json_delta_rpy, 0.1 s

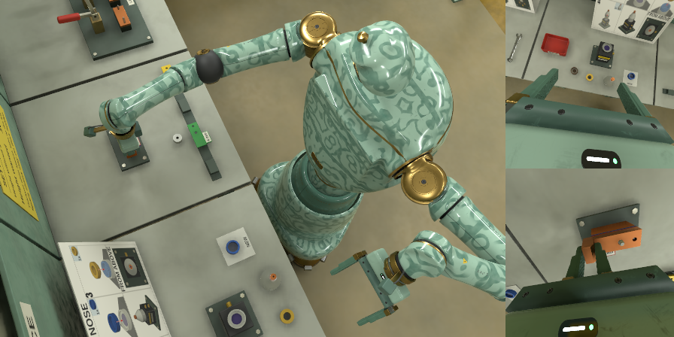R 642 -286 99, 0 -1 -100, -9 -100 1, 20. L 383 371 327, 65 -2 -76, -8 -100 -4, 110. Base. Camera 727 308 1376, -27 -27 -93, -86 50 11

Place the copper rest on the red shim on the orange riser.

{"right": {"position": {"x": 0.0, "y": -0.1, "z": 0.0}, "rotation": {"roll": 0.3, "pitch": -0.1, "yaw": -0.1}, "grip": 0.34}}
